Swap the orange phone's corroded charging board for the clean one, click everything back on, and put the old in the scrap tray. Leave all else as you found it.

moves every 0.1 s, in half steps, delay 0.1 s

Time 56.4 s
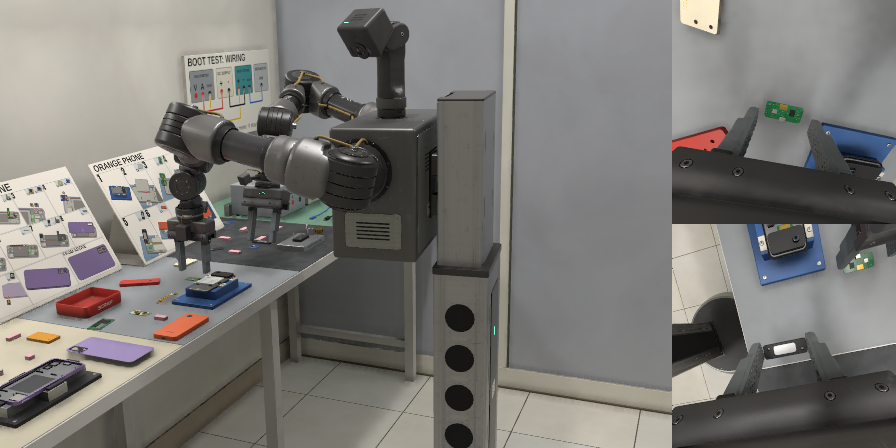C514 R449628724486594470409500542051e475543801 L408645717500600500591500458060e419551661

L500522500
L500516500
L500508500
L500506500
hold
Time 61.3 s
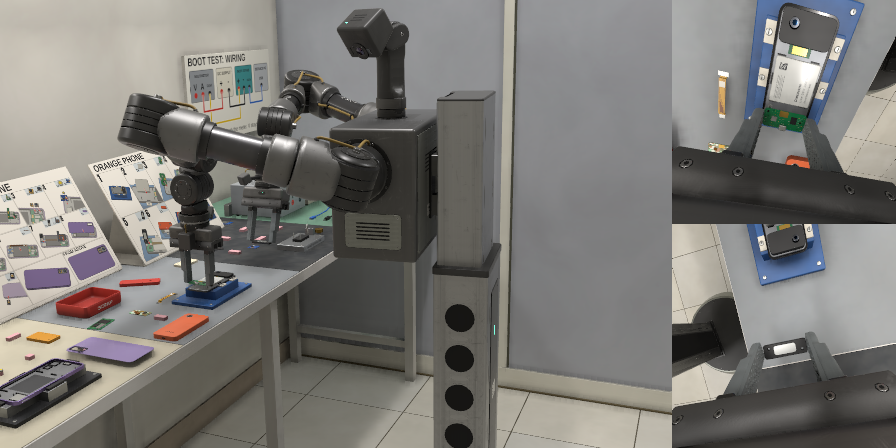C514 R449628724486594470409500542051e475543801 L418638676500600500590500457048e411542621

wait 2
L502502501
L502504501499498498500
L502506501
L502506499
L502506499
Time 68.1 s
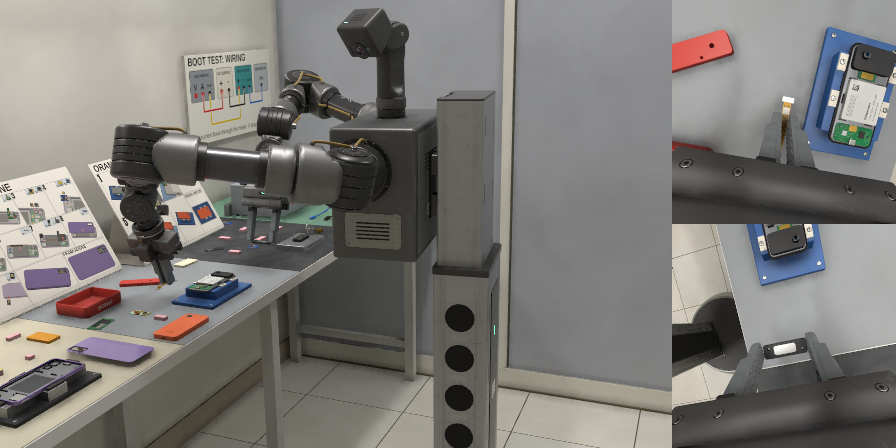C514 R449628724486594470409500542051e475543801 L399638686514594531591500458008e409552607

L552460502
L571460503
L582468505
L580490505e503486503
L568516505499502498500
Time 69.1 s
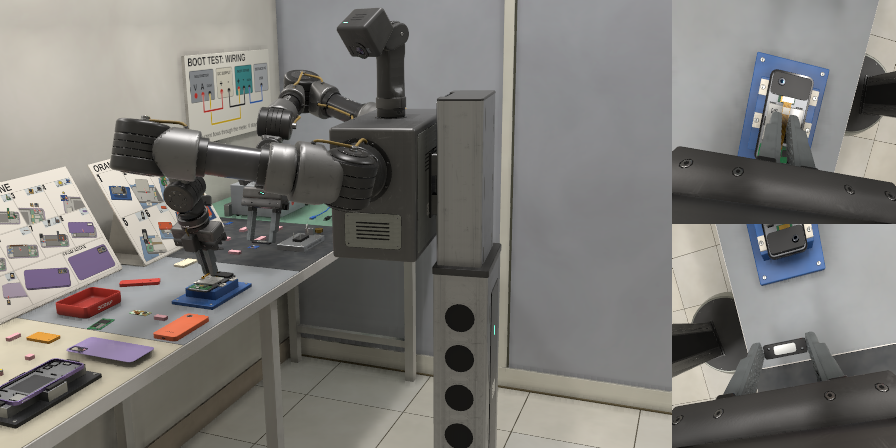C514 R449628724486594470409500542051e475543801 L423635687515594531591500458008e409550607

hold
hold
hold
L500500500
L500502500500502500500
L500504500
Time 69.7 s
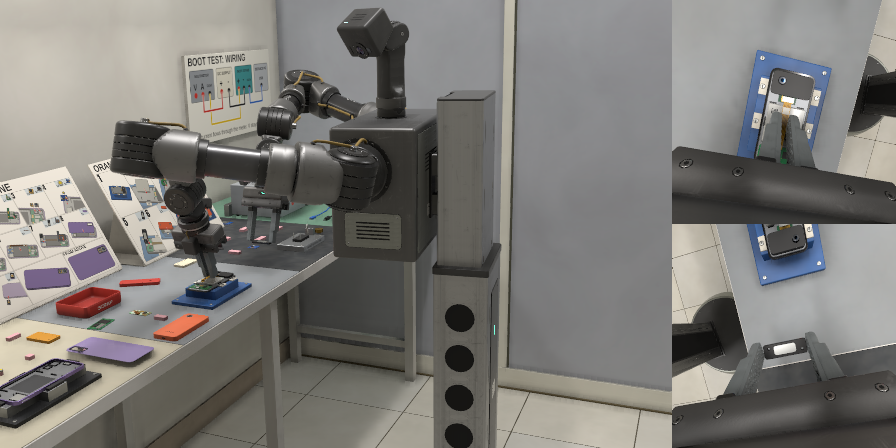C514 R449628724486594470409500542051e475543801 L423637687514594531590500457008e409551607

L500504500
L500504500
L500502500501500502515
L500500500501500502505
L500500500500500500500
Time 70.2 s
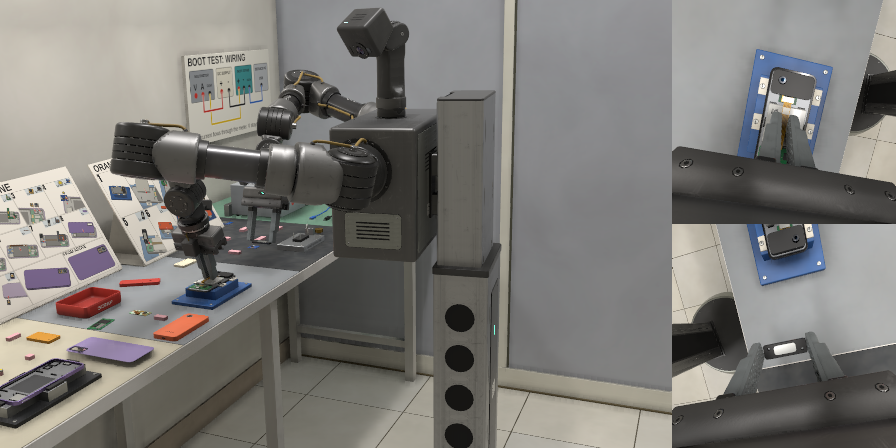C514 R449628724486594470409500542051e475543801 L423637687514594531590501457010e409552607

hold
hold
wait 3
L500494500
L500490500500500500487
hold
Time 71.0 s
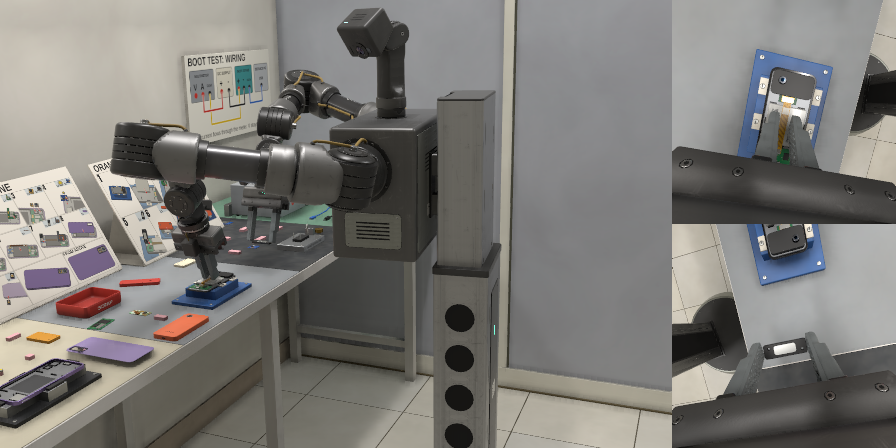C514 R449628724486594470409500542051e475543801 L423637687514594531590500457013e409551607

hold
hold
hold
L500502500
L500506500
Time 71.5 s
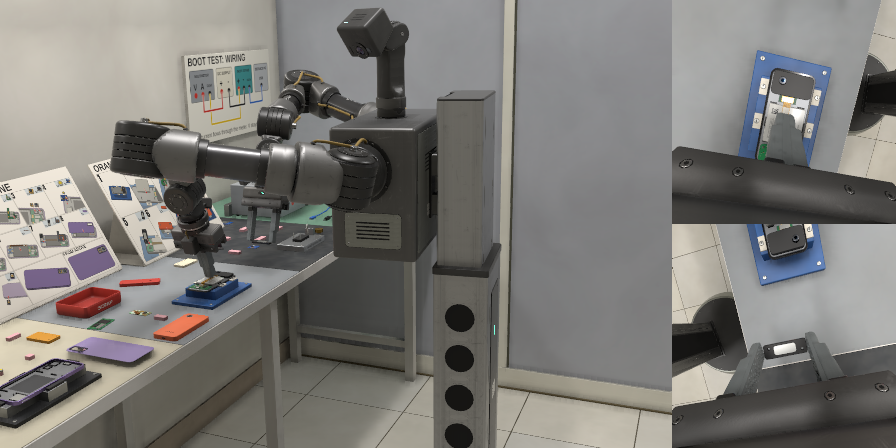C514 R449628724486594470409500542051e475543801 L423636687514594531590500457000e409551607

L500508500
L500508500
hold
L502504499
L502500499
L502496499
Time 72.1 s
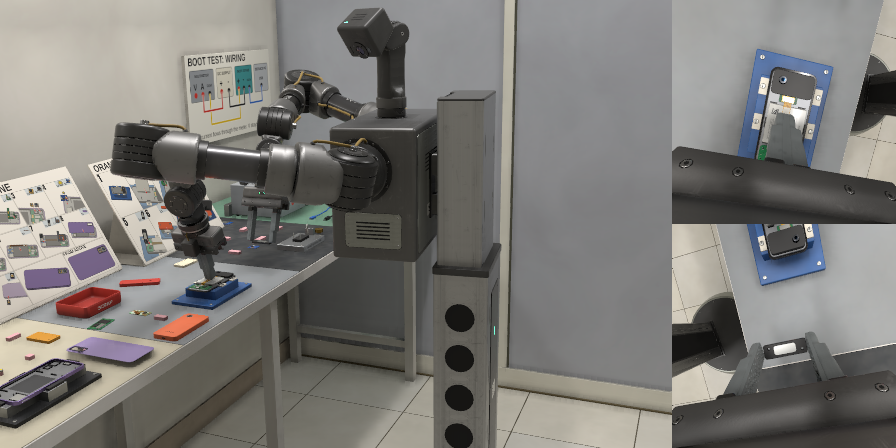C514 R449628724486594470409500542051e475543801 L423638687514594531590501457000e409552607

L500490500
L500484500500500500526
L500480500
L500482500
L500490500
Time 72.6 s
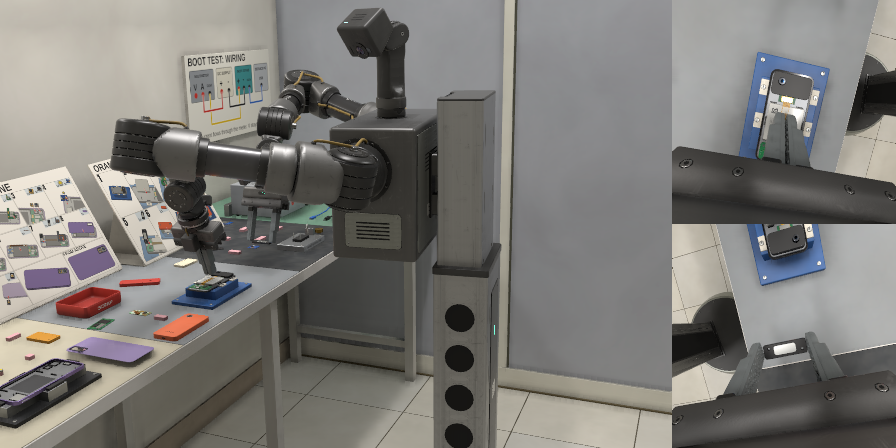C514 R449628724486594470409500542051e475543801 L423634687514594531590501457009e409550607

hold
hold
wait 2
R492500488 L498490484500500500540
R482500472 L495482466500500500540
R470500450 L492474438500500500540
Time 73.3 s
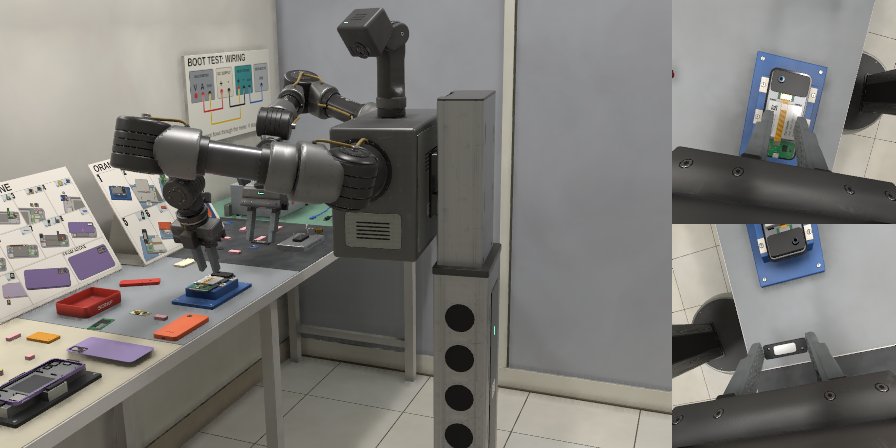C514 R448628723486594470409500542051e474543800 L422632685514594531590500457026e410549606

R459500432e456494435 L490470416500500500540
R449500418e449494420 L485472398500500500530e534482396
R445500413e450500416 L485478390e541490392
R442502410e454506413 L484488386e544502389
R443504412498500501500e458510414 L484502388e547514398
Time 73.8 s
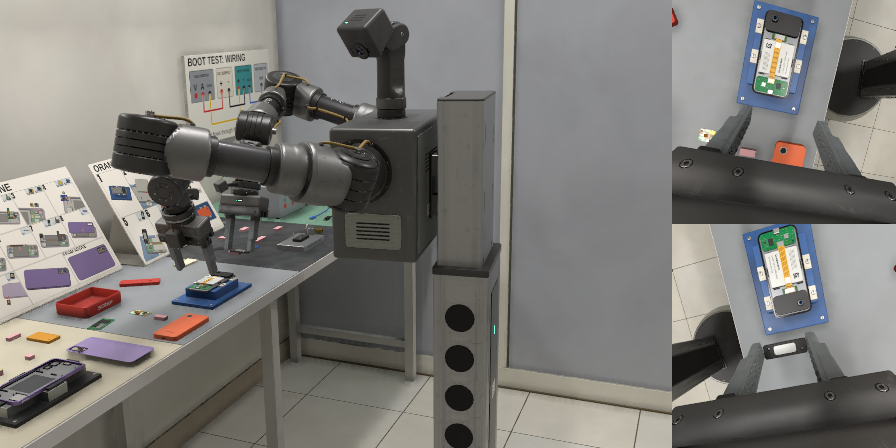C514 R434628701487594470409501542051e460542778 L419626658514594531590501457074e419546577

R442506410e464512412 L486524394499498498500e546526409
R442510410 L487542406
R446516415499500502500 L490554434
R453520426 L494556464
R468526451 L499544490
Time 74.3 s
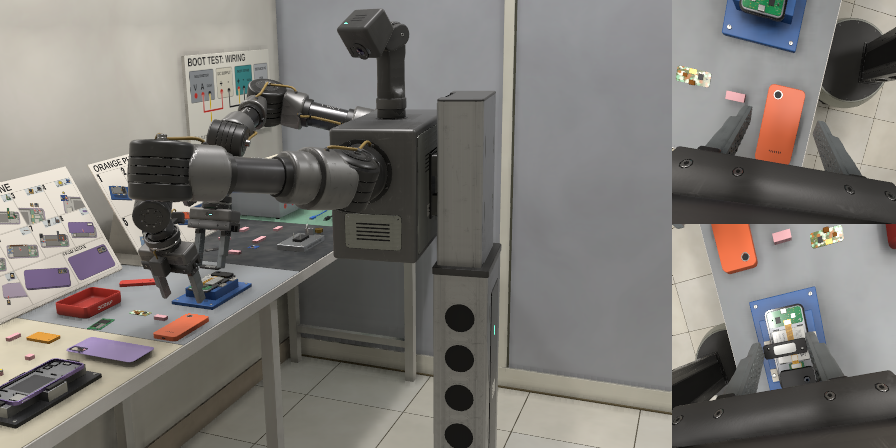C514 R420631679487594469409501542051e452547755 L416636638515594531591500458074e427554561

R481530476 L500526500
R494526493 L501510502
R499518498
hold
hold
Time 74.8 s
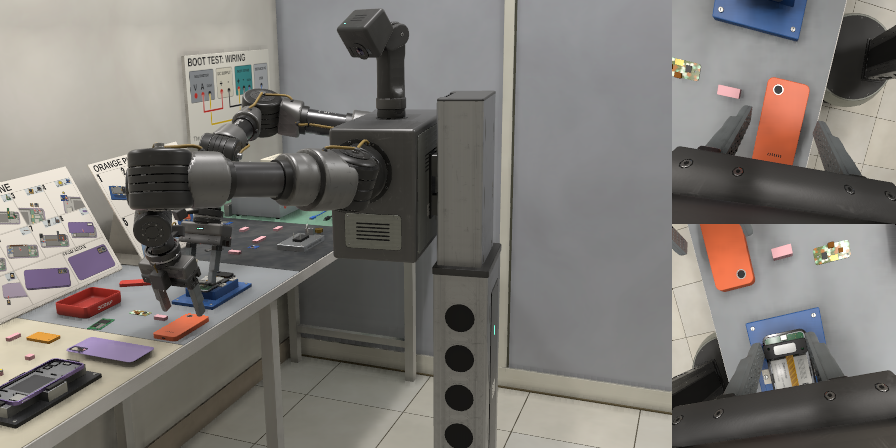C514 R418637675486594469409500542051e451551751 L416640638514594531591500458074e427556561

hold
hold
R501500502
R501500504
L501498502
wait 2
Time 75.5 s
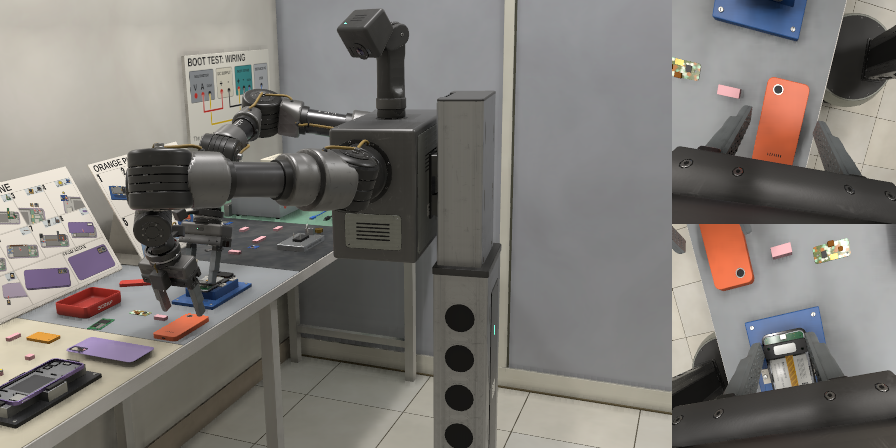C514 R418637676486594469409500542051e451551752 L416640638514594531591500458074e427556561

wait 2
R499502498
R499504498498498501500
R500506500
R501506502500500500500
R500504500
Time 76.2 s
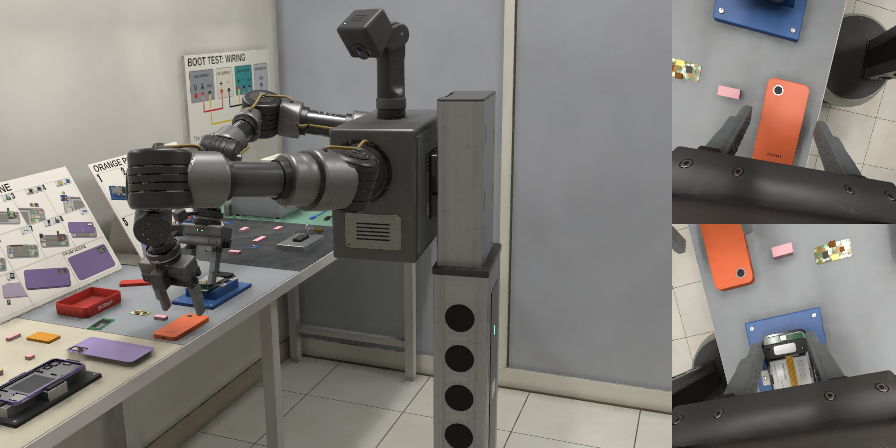C514 R418638676486594468409501541051e451552752 L416639638514594531591500458074e427556561

R500504500
R500504500
R500506500
hold
R500502500
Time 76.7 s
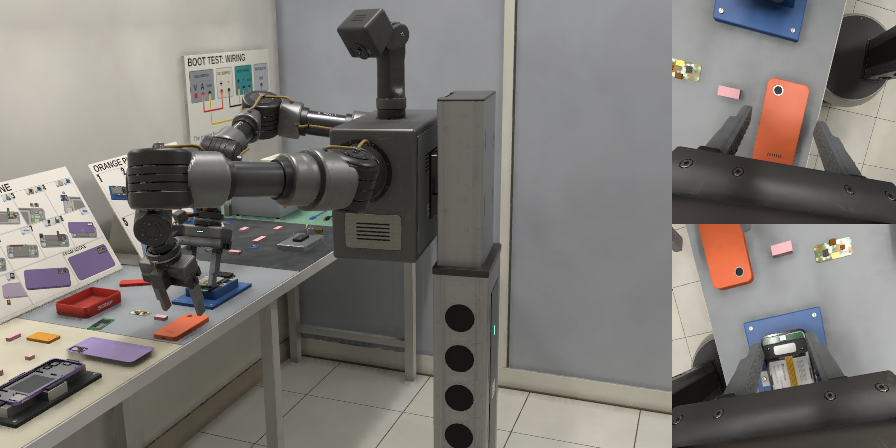C514 R418638676486594469409500542051e450553751 L416639638514594531591500458074e427556561

R500500500
R500498500
hold
hold
R500498500500500500514
R500498500500500500511
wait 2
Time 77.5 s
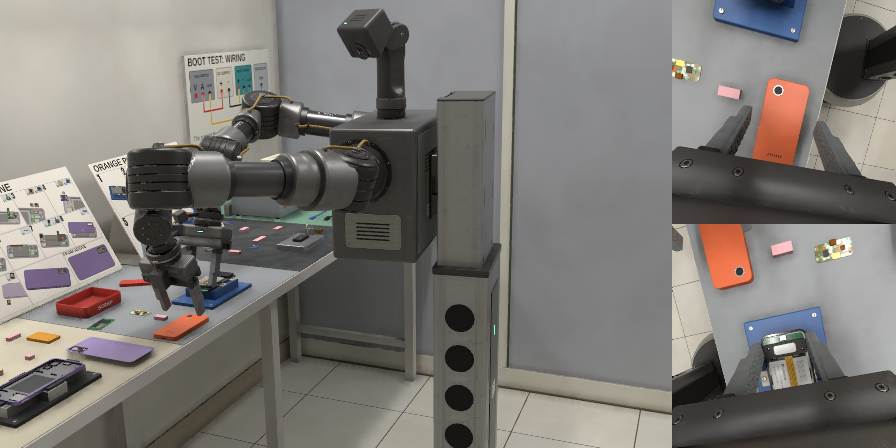C514 R418638676486594469409500541062e451552751 L416639638514594531591500458074e427556561

hold
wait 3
R501486502 L500512500
R506470507 L500524500
R521458525 L500530500
R540458547500500500518 L501528502
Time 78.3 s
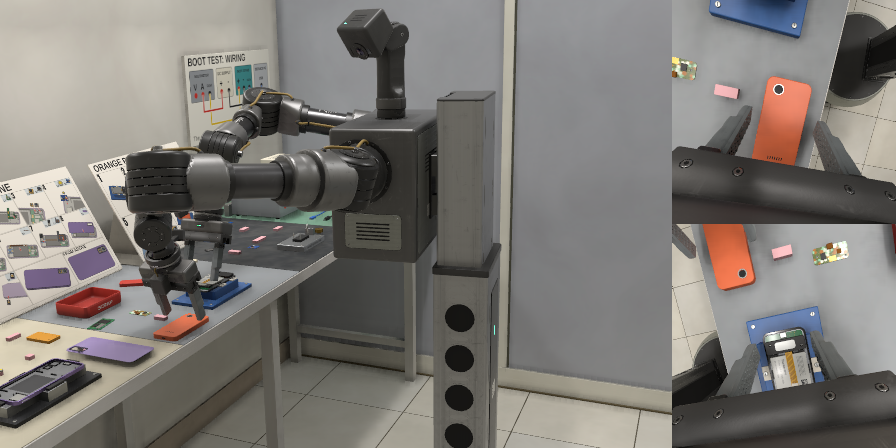C514 R420633678486594469409500541062e452549754 L416644638514594531591500458074e426558562

R551464567 L502520501
R561470579 L502514501
R566476584e536468588 L500508500
R568480583 L498504501500500500466
R569482585 L500502500
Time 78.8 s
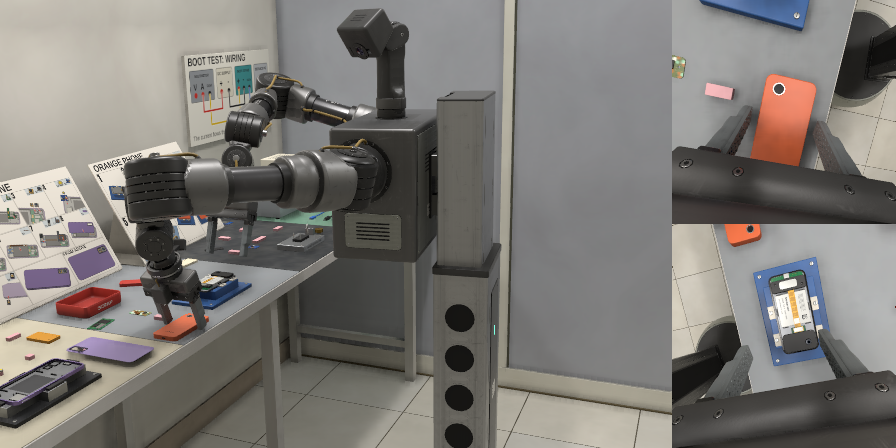C514 R435625697485594469409500542080e460541776 L416647638514594531591500458071e425560562

R569484585
R569486587 L500500500
R569488585
R562490576
R553490566e559490565
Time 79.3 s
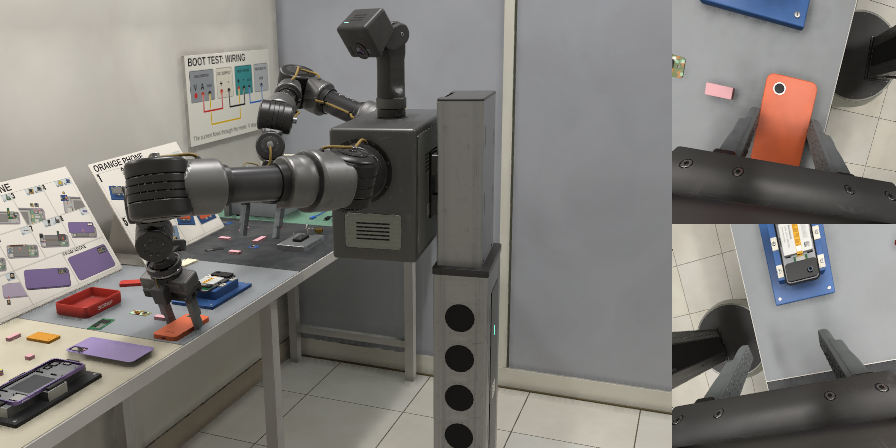C514 R450622717485594468409500542080e471539794 L416647638515594531591500458057e425560562

R540494549e546492548
R530496535e536492532
R515498517e517498516
hold
R500500500
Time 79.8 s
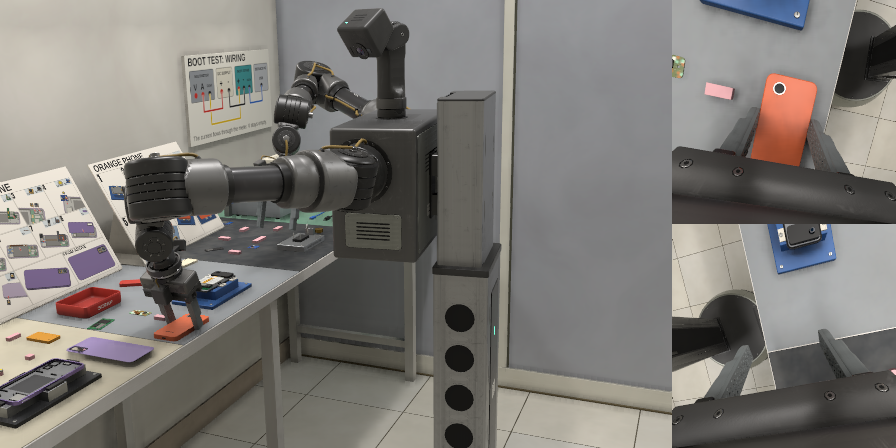C514 R458620727486594468409500542080e482537806 L416647638515594531591500458057e425560562

hold
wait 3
R501500498
hold
hold
hold
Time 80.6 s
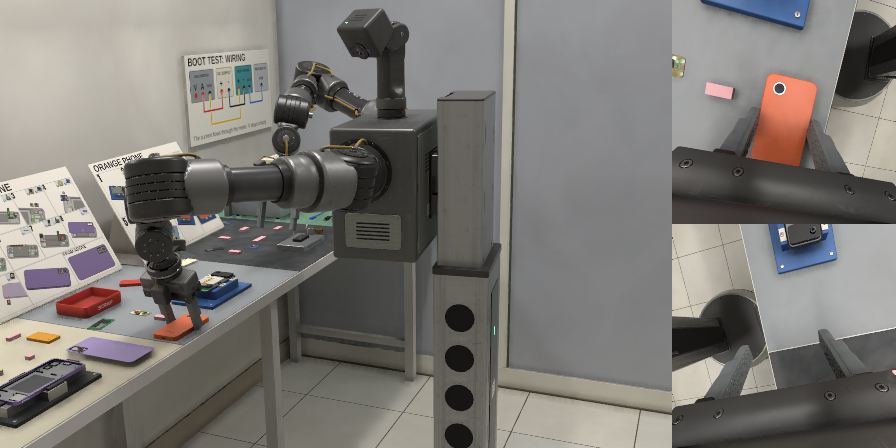C514 R458620726486594469409500542080e481537806 L416647638515594531591500458057e425560562

L500496500
L500490500
L500478500
L500470500
L502468499e505478497
L502472501
